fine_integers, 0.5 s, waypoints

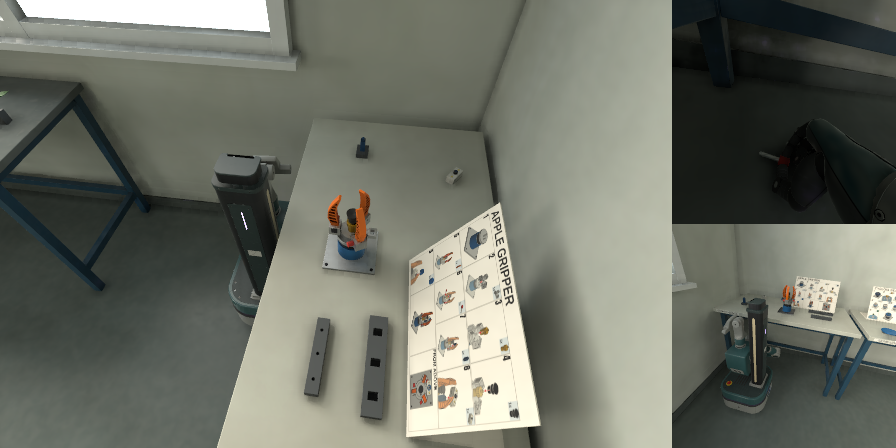R 166 -504 0, 37 -15 -91, -39 -92 0, 3, tips 18 33 106, 18 58 108, 7 44 68, -10 42 60, -21 40 55. Base. Camera -793 -380 1653, 60 9 -79, 14 -99 -1
16647,-50432,0,29406,-5902,6230,253,1766,3320,10640,1844,5763,10825,670,4382,6763,-957,4157,6025,-2139,4025,5459,0,0,0

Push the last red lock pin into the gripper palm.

16630,-50369,2082,29408,-5886,6236,0,1766,3491,10523,1930,5469,10635,668,4380,6683,-1021,4171,6048,-2124,4020,5409,7,1,0
